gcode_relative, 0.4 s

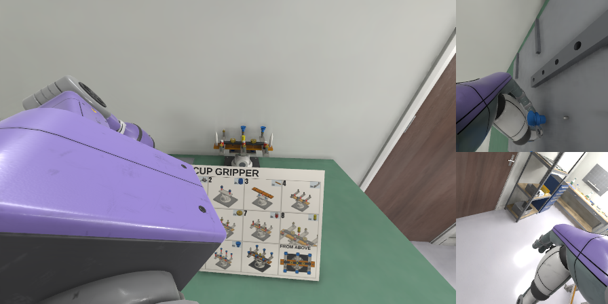R 380 -438 475, 0 0 -100, 98 -18 0, 96, tips 15 -12 123, 21 106 124, 4 106 125, -13 107 122. L -19 729 33, -59 -1 -81, 5 -100 -3, 11, tips 15 -27 124, 16 -63 125, 6 -43 71, -10 -40 63. Base. Head 63 32. Camera 127 80 517, 39 76 -52, 89 -45 0

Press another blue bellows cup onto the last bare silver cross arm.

T2 G91 G1 X0.9 Y-0.2 Z25.2 A0.0 B0.0 C0.0 S0.0
T2 M100 (thumb) 0.1 -1.5 -0.2
T2 M100 (middle) 0.1 -0.3 -4.5
T2 M100 (ring) 0.0 -0.1 -4.7
